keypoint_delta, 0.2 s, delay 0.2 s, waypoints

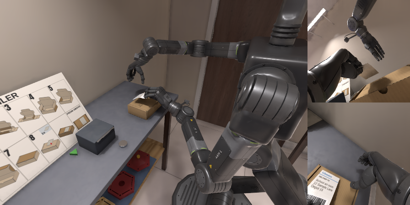R -96 419 871, 7 100 -4, -86 8 50, 75, tips 15 2 124, 21 91 125, 4 92 125, -12 92 122, -28 93 108. L -23 438 752, -83 28 48, 24 96 -14, 0, tips 15 -41 124, 21 -50 126, 4 -51 125, -12 -46 121, -27 -49 109. Base. Camera 1364, 1 55 84, 100 -1 0

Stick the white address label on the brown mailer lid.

R500500500504500498496500502t500500500i500501500m500500500r500500500l500501500 L518494547508517498505518500t502479491i499512495m501506497r500501500l500500500 B500500500
